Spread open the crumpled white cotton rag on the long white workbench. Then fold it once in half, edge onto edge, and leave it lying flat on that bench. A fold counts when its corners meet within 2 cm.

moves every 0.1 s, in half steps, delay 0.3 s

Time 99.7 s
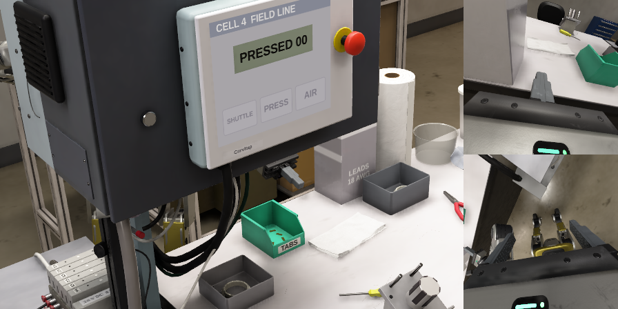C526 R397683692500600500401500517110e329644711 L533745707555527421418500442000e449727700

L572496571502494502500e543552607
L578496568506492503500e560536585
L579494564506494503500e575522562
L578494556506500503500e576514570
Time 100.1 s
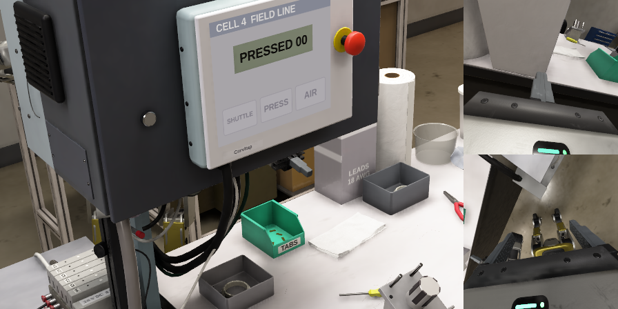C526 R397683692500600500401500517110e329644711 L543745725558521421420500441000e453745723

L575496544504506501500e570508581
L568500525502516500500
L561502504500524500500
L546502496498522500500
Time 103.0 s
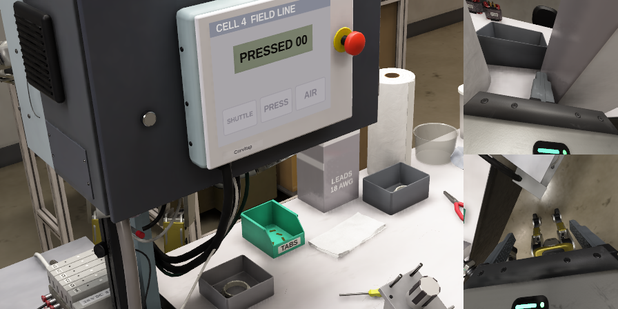C526 R397683692500600500401500517110e329644711 L567745711542526413410500457000e476750742

L492500501
L504500516e511500505
L517496532e524500513
L524494541e531500522
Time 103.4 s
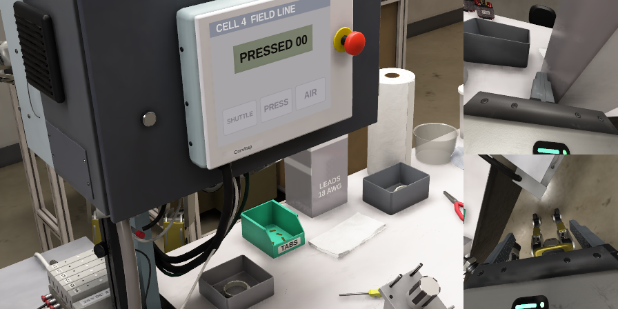C526 R397683692500600500401500517110e329644711 L559745706542525413410500456000e468751739

L521494537
L514496526
L506498513
L503500504
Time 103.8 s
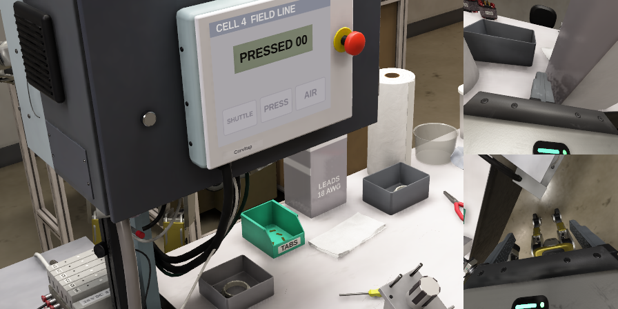C526 R397683692500600500401500517110e329644711 L562744711541526413410500457000e472751741

hold
hold
L498494512504502501540
L492486529509504505540
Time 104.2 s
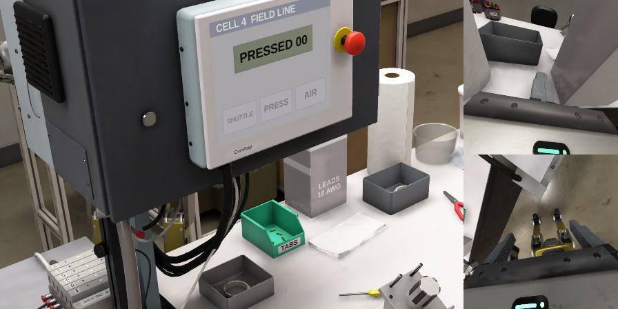C526 R397683692500600500401500517110e329644711 L564744715542526413410500457000e474751744

L489474550517506510527
L485468565522508511500e534494572
L481464571524510513500e534488602
L481464571524510513500e530480617
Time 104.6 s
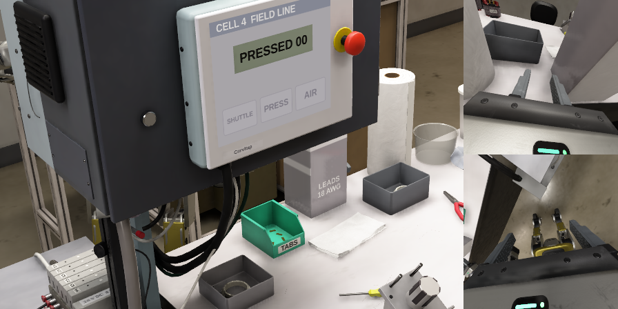C526 R397683692500600500401500517110e329644711 L562742719539531413409500459046e476751746

L485474555517508510500e522478600
L491482536511506507500e512480571
L496492517e505486538
hold
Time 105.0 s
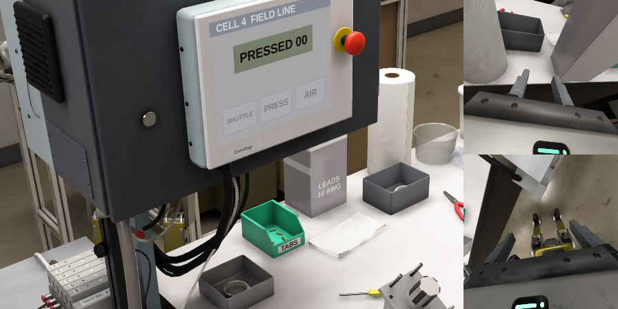C526 R397683692500600500401500517110e329644711 L559734734530549418406498465046e483748767

L500500500500500500500
hold
L500500500
hold
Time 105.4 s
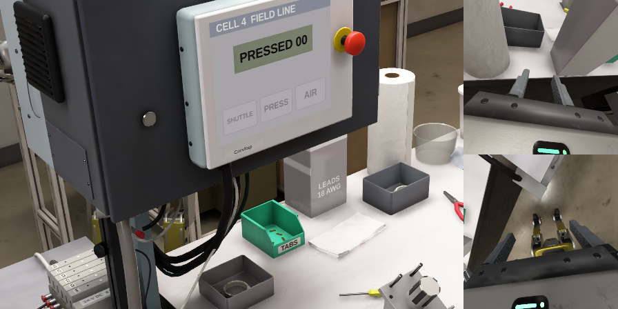C526 R397683692500600500401500517110e329644711 L558733738527553419406497467046e484745776

hold
hold
hold
hold
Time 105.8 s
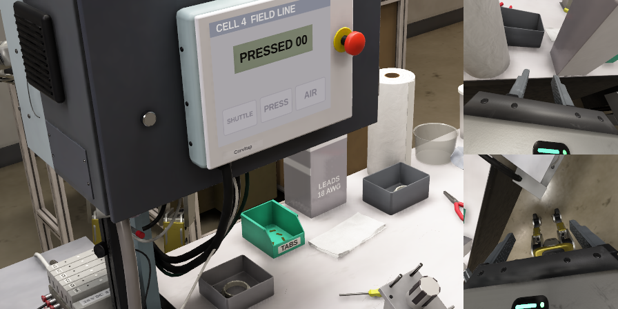C526 R397683692500600500401500517110e329644711 L558733738527553419406497467046e484745776

hold
hold
hold
hold
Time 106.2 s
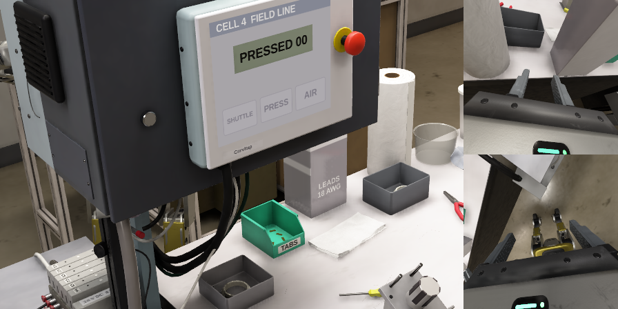C526 R397683692500600500401500517110e329644711 L558733738527553419406497467046e484745776

done
